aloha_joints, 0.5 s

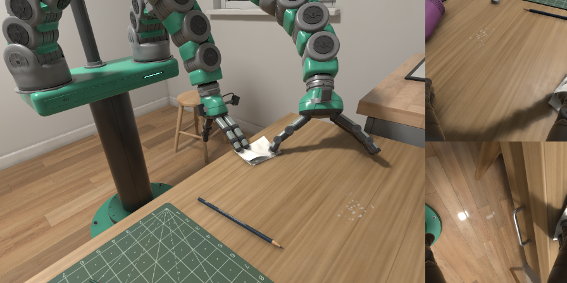R joints -41 16 16 25 106 -10 -86, 635 28 723, 33 -8 -94, 91 -24 34, 126, tips 0 -102 125, 12 102 129, -12 102 128. L joints -13 24 12 12 38 16 -5, 884 83 774, 38 -52 -77, -86 -50 -9, 126, tips 0 102 126, 12 -102 129, -12 -102 129. Camera 1058 -408 1099, -63 59 -51, 71 70 -6
[-0.220, 0.411, 0.206, 0.203, 0.661, 0.287, -0.081, 1.00, 0.000, 0.102, 0.126, 0.012, -0.102, 0.129, -0.012, -0.102, 0.129, -0.711, 0.271, 0.272, 0.435, 1.854, -0.181, -1.494, 1.00, 0.000, -0.102, 0.125, 0.012, 0.102, 0.129, -0.012, 0.102, 0.128]

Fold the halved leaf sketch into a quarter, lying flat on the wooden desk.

[-0.222, 0.422, 0.213, 0.194, 0.674, 0.291, -0.103, 1.00, 0.000, 0.102, 0.125, 0.012, -0.102, 0.128, -0.012, -0.102, 0.128, -0.753, 0.272, 0.303, 0.421, 1.901, -0.199, -1.542, 1.00, 0.000, -0.102, 0.125, 0.012, 0.098, 0.130, -0.012, 0.099, 0.131]
